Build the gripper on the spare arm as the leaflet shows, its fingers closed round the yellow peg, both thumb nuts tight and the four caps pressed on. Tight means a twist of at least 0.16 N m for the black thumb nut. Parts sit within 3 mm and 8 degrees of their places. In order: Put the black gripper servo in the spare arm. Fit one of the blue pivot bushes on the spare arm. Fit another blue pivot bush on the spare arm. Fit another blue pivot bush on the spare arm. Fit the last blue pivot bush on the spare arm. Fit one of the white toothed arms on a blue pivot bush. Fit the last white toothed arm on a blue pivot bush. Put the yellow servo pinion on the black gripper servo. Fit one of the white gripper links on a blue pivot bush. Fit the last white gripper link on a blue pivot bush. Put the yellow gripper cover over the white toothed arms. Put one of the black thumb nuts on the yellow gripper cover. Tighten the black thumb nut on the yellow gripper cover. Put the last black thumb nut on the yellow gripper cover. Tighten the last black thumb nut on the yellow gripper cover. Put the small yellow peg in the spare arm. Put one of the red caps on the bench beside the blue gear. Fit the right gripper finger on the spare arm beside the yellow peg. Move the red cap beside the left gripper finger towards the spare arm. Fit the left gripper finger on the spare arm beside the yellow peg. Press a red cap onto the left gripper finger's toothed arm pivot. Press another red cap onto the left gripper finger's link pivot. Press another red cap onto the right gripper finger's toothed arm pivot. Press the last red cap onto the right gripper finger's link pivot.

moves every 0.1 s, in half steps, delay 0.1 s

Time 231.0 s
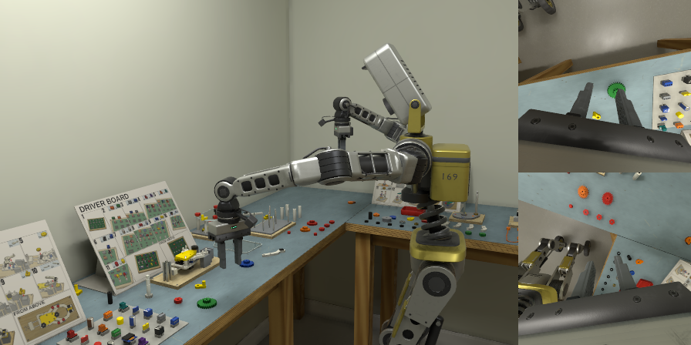C511 R587587751500600500497500600033e649564768 L477634567500600500418500442039e545562549

B508500475
R501502502 L499498504 B510500466
R502500501 L499500504 B513500458
B515499450
B517499443
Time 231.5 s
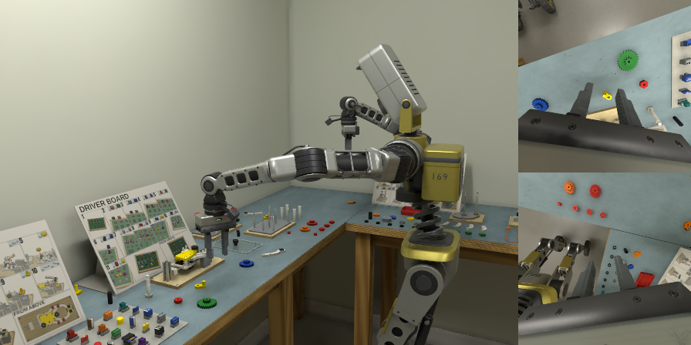C511 R598587760500600500511500599033e662564768 L463634593500600500411500455039e528562565

L499500502 B519499437
R502500501 L499500502500502500500 B520499432
L499500502 B521498428
B523498425
B524498422
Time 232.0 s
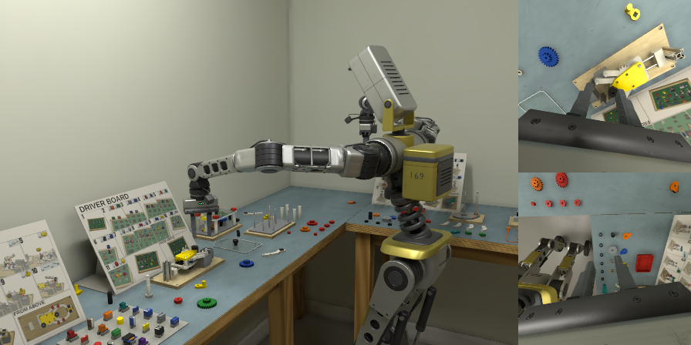C511 R625587773500600500540500592033e686564762 L447634653500600500401500484039e502562603

B524499421
B523499421
B523498422
B523498423
B522498426
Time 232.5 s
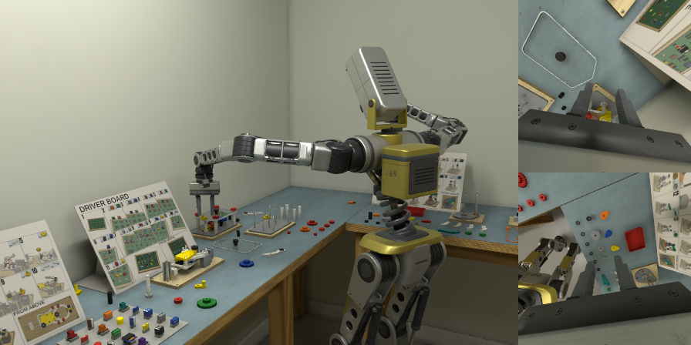C511 R652587777500600500563500577033e710564748 L448634711500600500401500511039e487562652

B521499431
B519499436
R500500500 B517499442
B515499449
R500500500 B513500456
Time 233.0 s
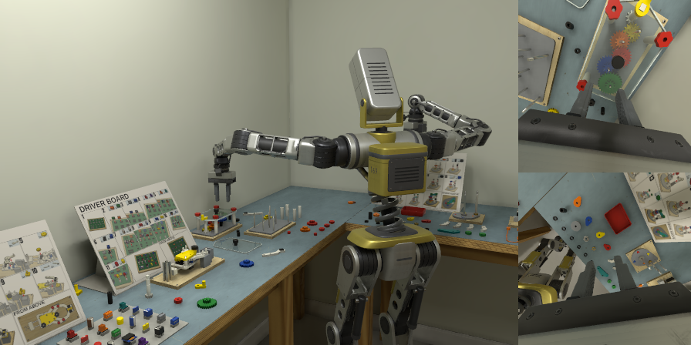C511 R675587774500600500580500560033e725564733 L462634759500600500406500535039e486562693

L499500498 B511500464
R498500499 B509500473
B506500482
R498500501 L499500498500498500500 B502500491
hold
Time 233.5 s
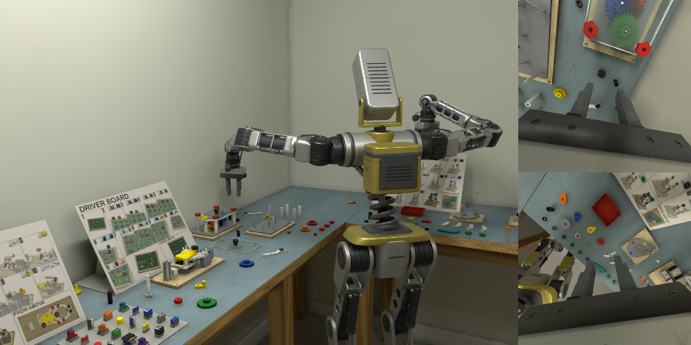C511 R684587772500600500585500552033e730564726 L470634776500600500410500543039e487562708

hold
hold
L499500502
hold
hold
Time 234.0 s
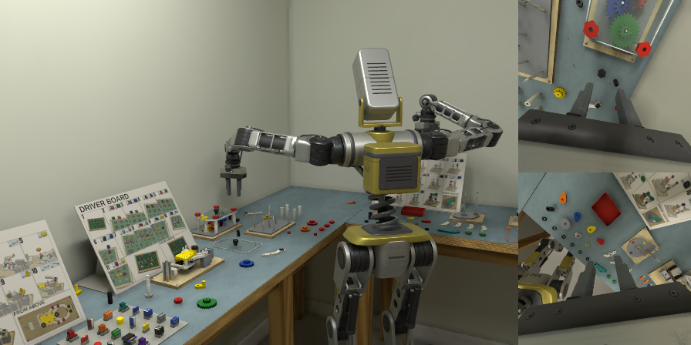C511 R684587772500600500585500552033e729564726 L469634775500600500409500542039e487562708

L500502500
L502514501
L502532499
L504554501500502500500
L505568504
L507566506500502500500
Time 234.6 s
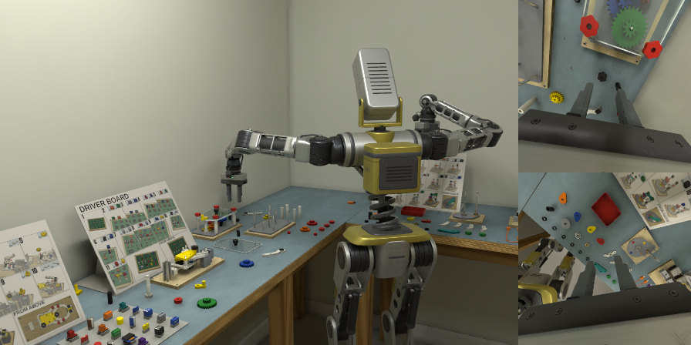C511 R684587772500600500585500552033e729564726 L470645776500600500410500543039e488566710

L509558505
L508542502502502501500
L504526501
L502510501
hold
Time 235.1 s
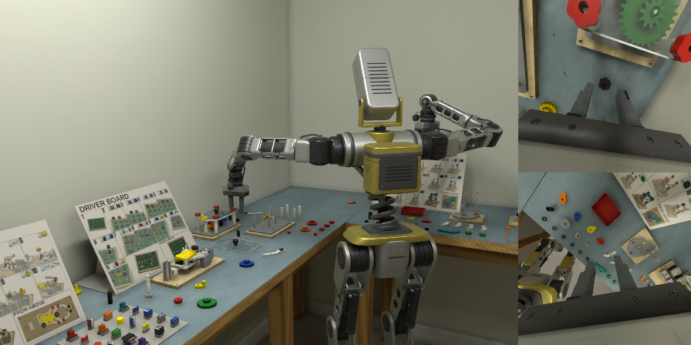C511 R684587772500600500585500552033e729564726 L472655776500600500410500544039e490571713

L500500500
hold
hold
L499504502
L499508504498498499500
L501514504
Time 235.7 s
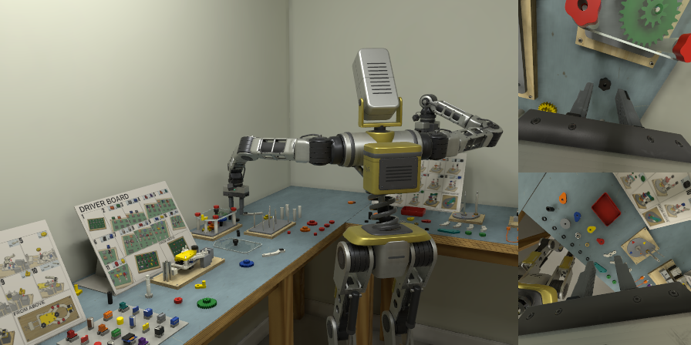C511 R684587772500600500585500552033e729564726 L472656777500600500410500544039e490572714

L501520502
L499522502
L498522499
L498522499
L500520500
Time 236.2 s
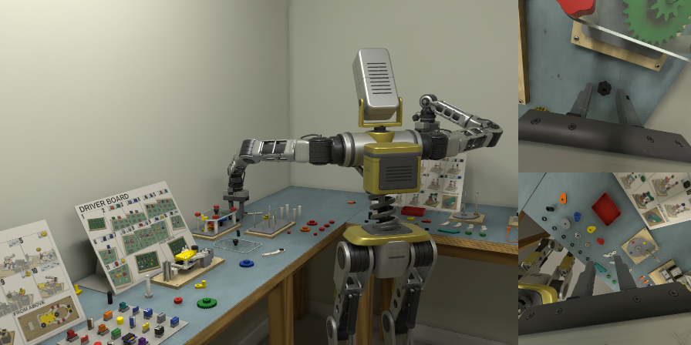C511 R684587772500600500585500552033e729564726 L471662777500600499410500544039e492575716

L500514500
L499508502
L500504500
hold
hold
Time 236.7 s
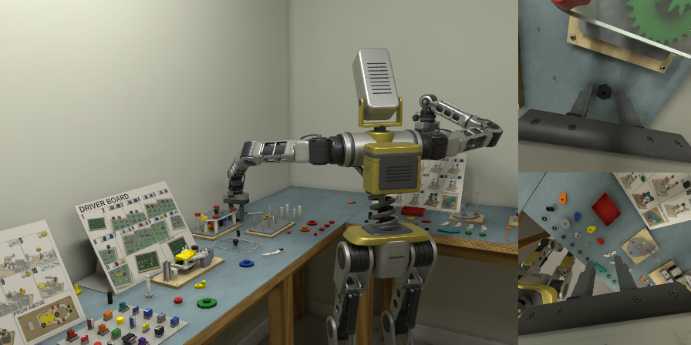C511 R684587772500600500585500552033e729564726 L471664777500600499410500544039e492577716

L500500500500500500461
hold
hold
hold
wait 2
L498482499
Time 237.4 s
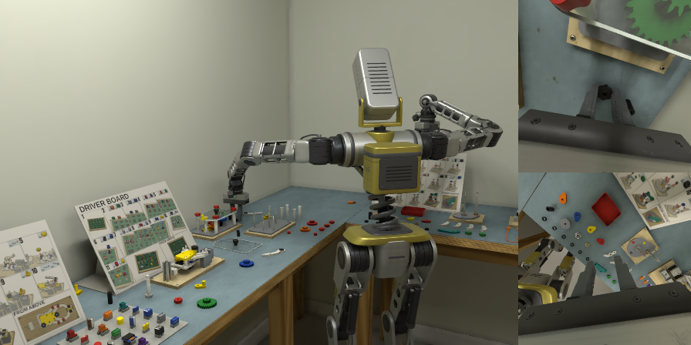C511 R684587772500600500585500552033e729564726 L471663777500600499410500544023e492577716

L498456499500496500500
L500424500500482500500
L502400501500466500500
L500400494501448498500
L497412481500434500500
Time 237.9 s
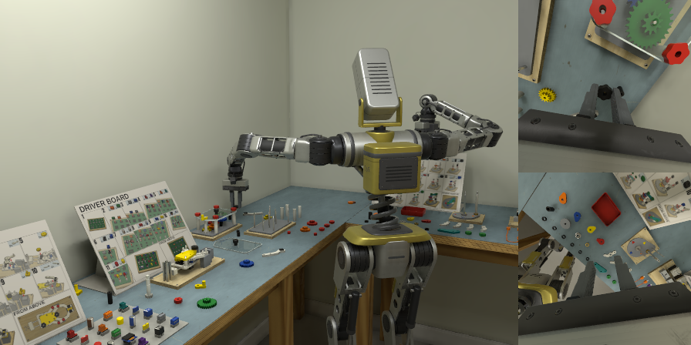C511 R684587772500600500585500552033e729564726 L471643777500600500402500520023e488566710

L499428466500428500500
L501442452498428499500
L501464436498428499500
L502486426500428500500
L496498426501426498500e478522423
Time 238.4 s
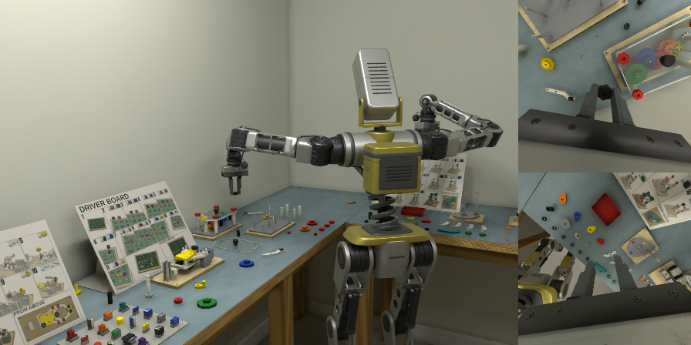C511 R684587772500600500585500552033e729564726 L472630762500600501412500453023e482561691

L487500434499426498500
L482502439498428499500
L480502445500428500500
L474500451500428500500
L469496456498428499500
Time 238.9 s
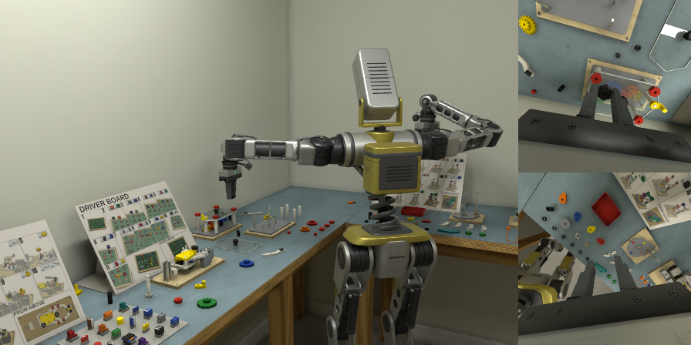C511 R684587772500600500585500552033e729564726 L466629744500600501470501405023e479567674

L461496462498428499500
L457500467500428500500
L455502475500428500500
L454502479499428502500
L451504482499428502500
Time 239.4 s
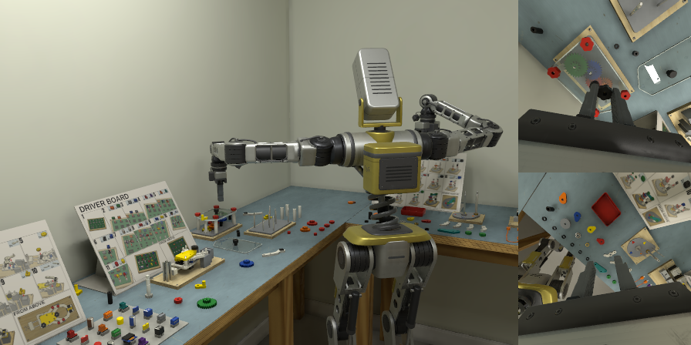C511 R684587772500600500585500552033e730564726 L453629736500600500539500408023e479569669

L449506483500432500500
L452506486500442500500
L459508491500452500500
L475512493500466500500
L487516494499478502500
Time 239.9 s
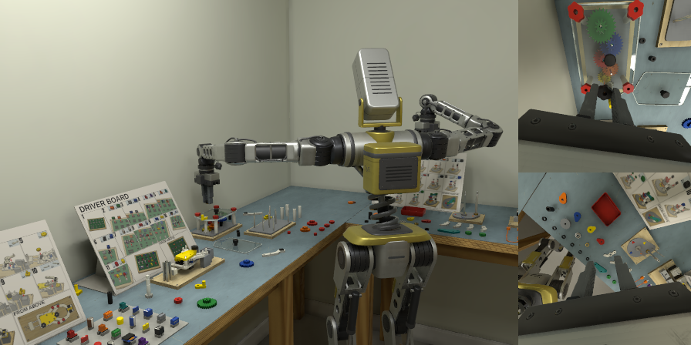C511 R684587772500600500585500552033e730564726 L443632733500600500575500433023e479569671

L495512496
L499504498500498500500
hold
L500500500
B499500501
B493500507
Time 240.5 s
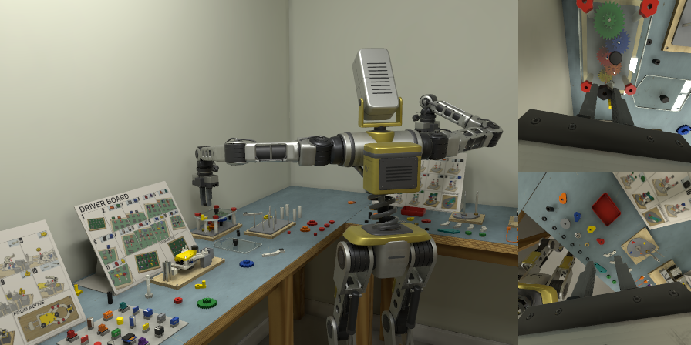C511 R684587772500600500585500552033e729564726 L443633733500600500578500437023e479569671

B481500519
L499500496 B467499532
L498498491 B455498544
R499498498 L500498494 B446497552
B441497556
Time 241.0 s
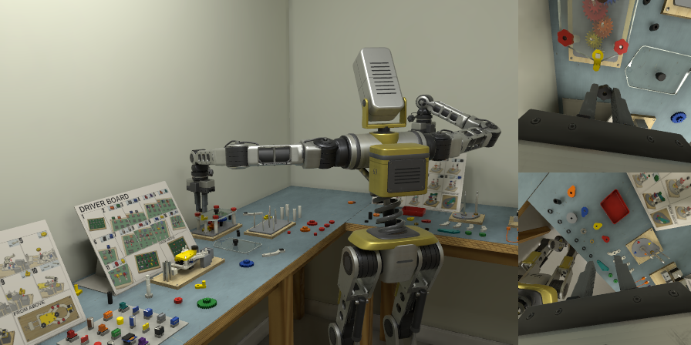C511 R675587764500600500579500562033e725564723 L440633697500600500584500446023e485569634

B441497558
B443497556
B448498551
B457498543
B468499532
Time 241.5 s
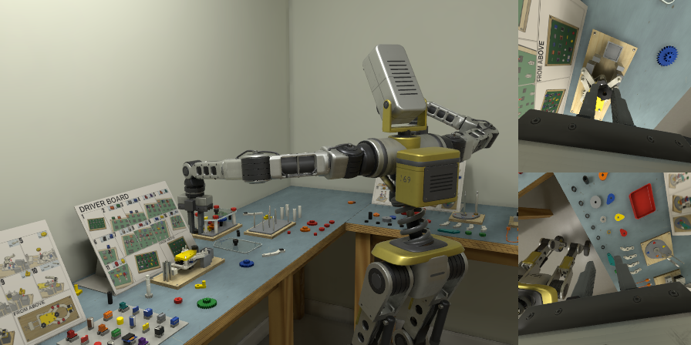C511 R662587745500600500564500577033e720564716 L446633630500600500594500465023e503569580

B481499519
R501502502 L498500506
L498502506
hold
hold
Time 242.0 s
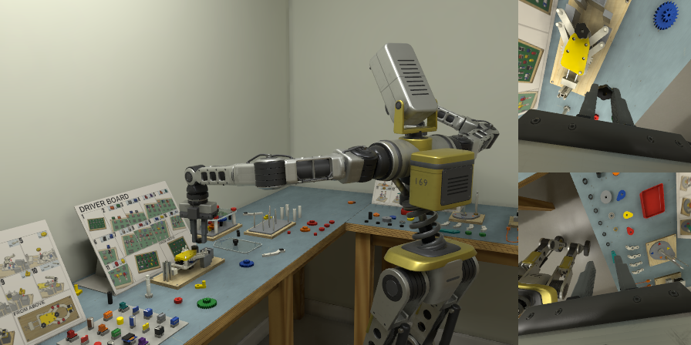C511 R660587741500600500560500580033e720564715 L450633617500600500595500469023e506569573

hold
hold
hold
L493502502500490500500
L484504506500478500500
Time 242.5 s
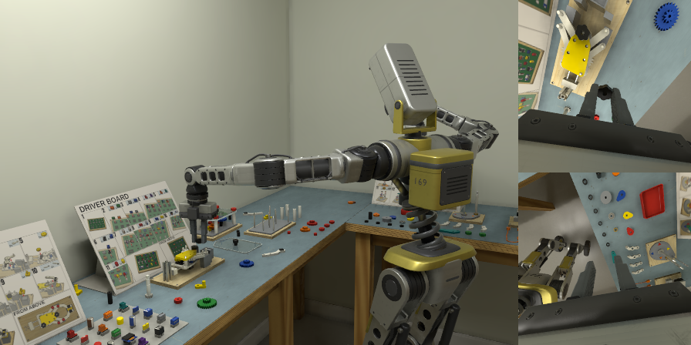C511 R660587741500600500560500580033e720564715 L449633616500600500596500472023e506569573

L476506510500462500500
L472510511500448500500
L471514508500440500500
L471516506499436502500
L473520507499436502500
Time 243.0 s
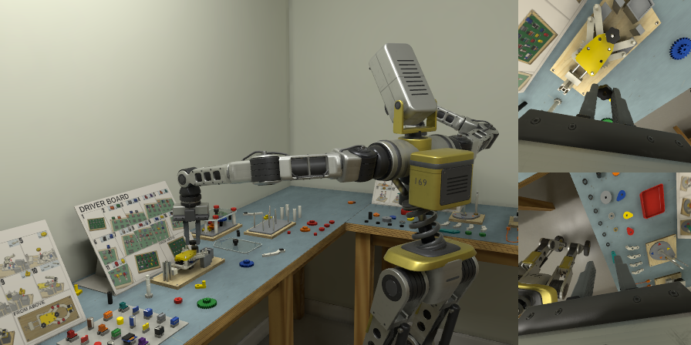C511 R660587741500600500560500580033e720564715 L443636619500600500599500515023e503568582

L477524506501440502500
L484524504502450501500
L489522503500460500500
L493518502500472500500
L498514501500482500500
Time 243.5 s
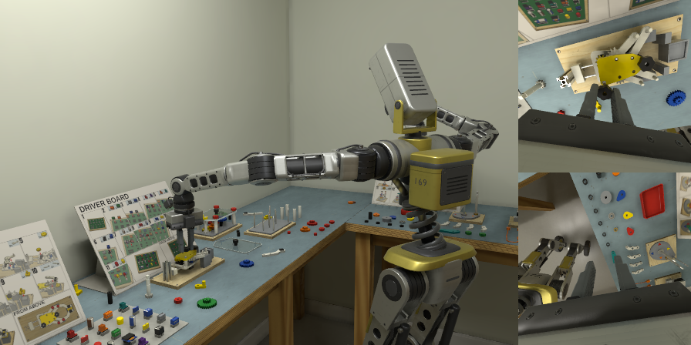C511 R660587740500600500560500580033e720564715 L438642620499600500580501560023e501570590

hold
hold
hold
L500502500
L499506502
L499508502
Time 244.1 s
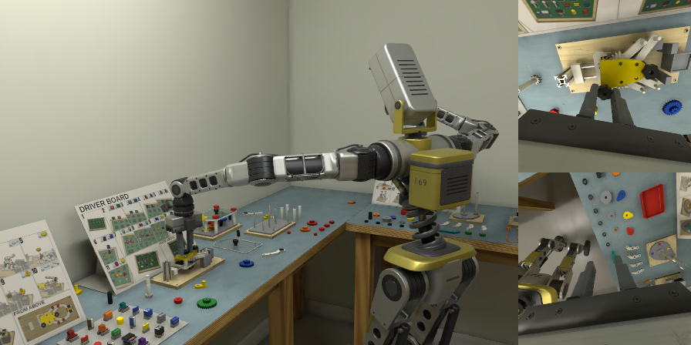C511 R660587741500600500560500580033e720564715 L438644620499600500577500564023e501571591

L500508500
L500506500
L499506502
L500506500
hold
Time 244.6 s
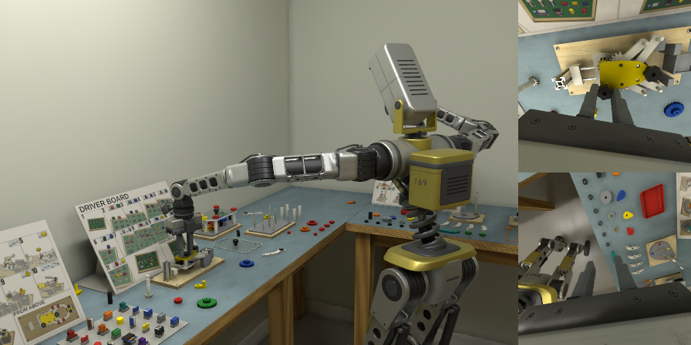C511 R660587741500600500560500580033e720564715 L437646620499600500577500564023e501572591

hold
L500502500500544500500
L500502500500588500500
L500502500500602500500
L500502500500604500500e500496500
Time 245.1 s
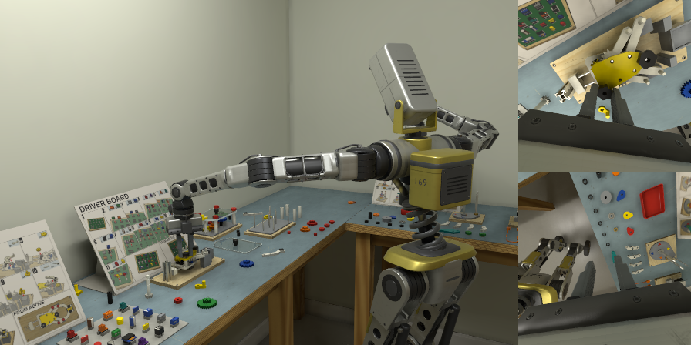C511 R660587740500600500560500580033e720564715 L437646620499600500600501507023e501572591

L499502502500604500500
L499500502500604500500
L502500501500604500500
L502502501500604500500
L502502501500604500500
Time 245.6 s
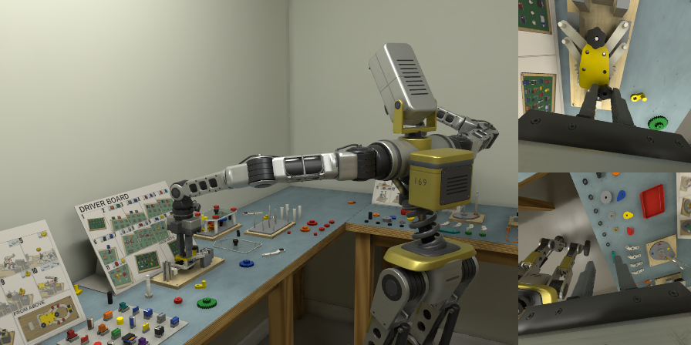C511 R660587741500600500560500580033e720564715 L437646620500600501560501420023e501572591

L502502499500604500500
L504502499500606500500
L504502499500606500500
L504502499500604500500
L502502499501604498500
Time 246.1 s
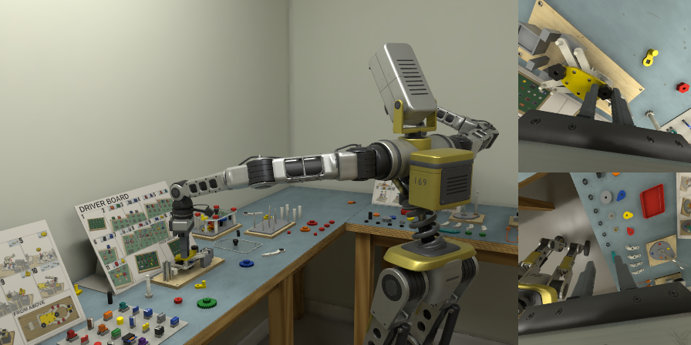C511 R660587741500600500560500580033e720564715 L437646620500600501474501403023e501573591

L502502499499604498500e498498506
L503502497498604499500
L503502497500604500500
L503504497498604499500
L503504497498604499500
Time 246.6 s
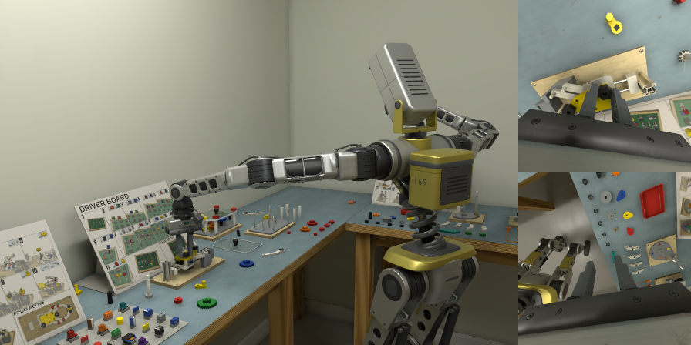C511 R660587741500600500560500580033e720564715 L437646620500600500402500479023e501573592

L501504496498604499500
L501504496498604499500
L501504496498604499500
L499504496498604499500
L499504496498604499500
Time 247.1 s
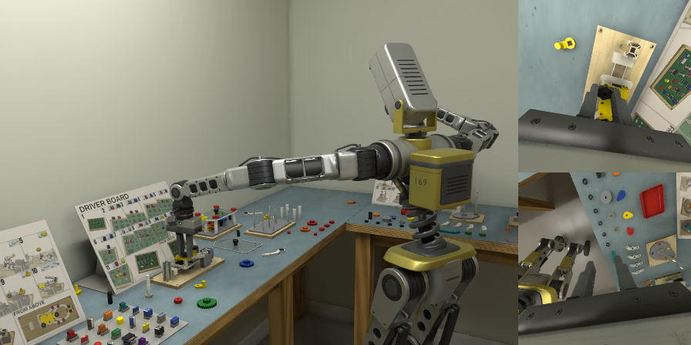C511 R660587741500600500560500580033e720564715 L438646620500600500429500571023e501574592

L499504496498604499500e499496502
L499504498500604500500
L499504498500604500500
L499504498500596500514
L499504498500558500510
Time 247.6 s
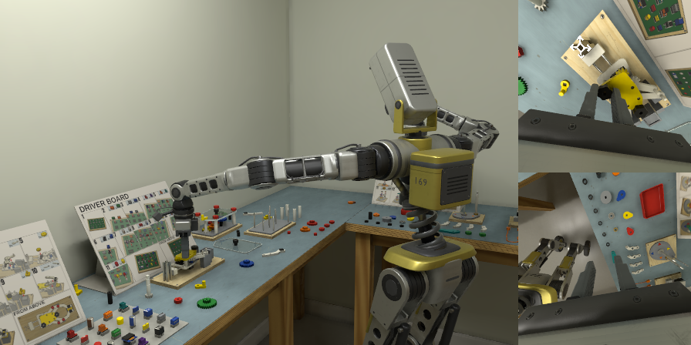C511 R660587741500600500560500580033e720564715 L437647620500600500514500599035e501574591

L500502500499520502500
hold
hold
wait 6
L499500502
hold
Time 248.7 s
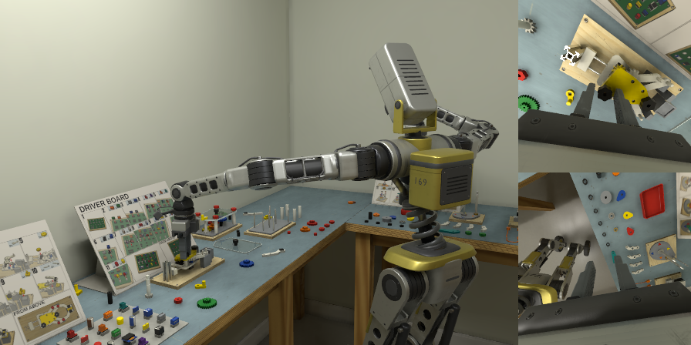C511 R660587741500600500560500580033e720564715 L437647620499600500518501598033e501574591

hold
hold
L501498498
L501496498500492500500
L500496500500456500500
L499496502500416500500
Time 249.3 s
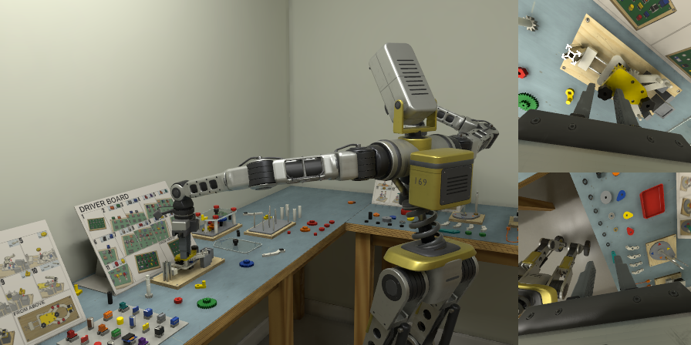C511 R660587740500600500560500580033e720564715 L438646620499600499503501600033e501574591

L499498502500398500500
L500500500500396500500
L500502500501396498500
L502500501500394500500
L502498501500394500500e498494499
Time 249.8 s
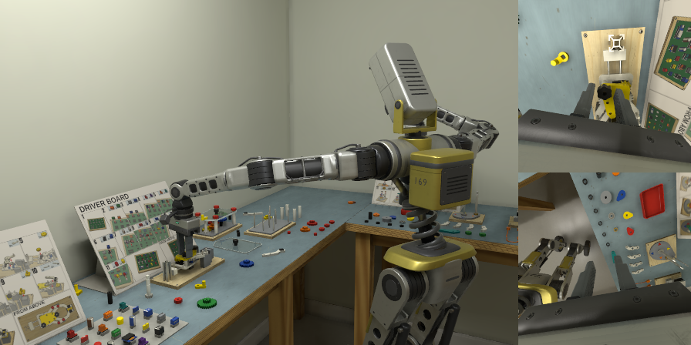C511 R660587741500600500560500580033e720564715 L438646621501600499418501557033e501574592

L501498498500396500500
L498498499500396500500
L500500500500396500500
L500502500500396500500
L500502500500394500500
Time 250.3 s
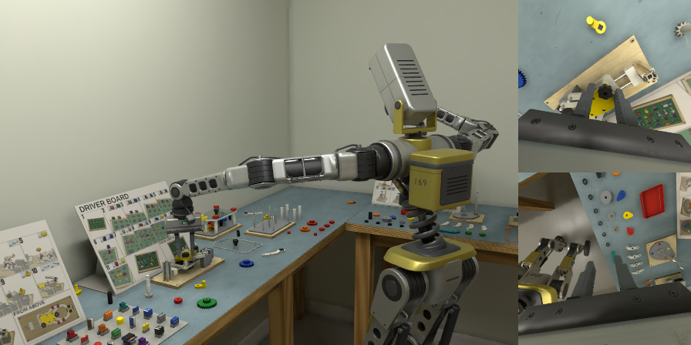C511 R660587741500600500560500580033e720564715 L438646620501600500408501462033e501573592

L499500502500394500500
L500500500500396500500e501490498
L500502500500396500500
L498500501500396500500
L500500500500396500500
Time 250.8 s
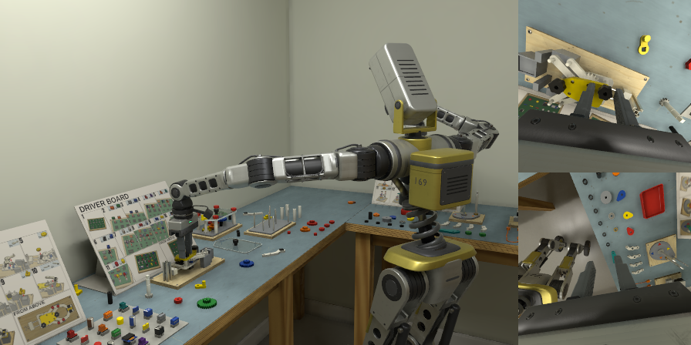C511 R660587741500600500560500580033e720564715 L437646621501600501483501401033e501572592

L500500500500394500500
L500500500500394500500
L500500500498396499500
L500500500500396500500
L500500500500394500500
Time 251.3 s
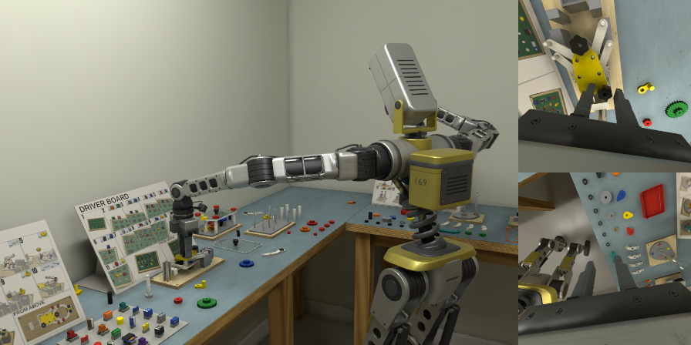C511 R660587741500600500560500580033e720564715 L437646621500600501574501433033e501572591

L499500498500394500500
L500500500500396500500
L500500500500396500500e497492503
L500500500500402500500
L500498500500440500500
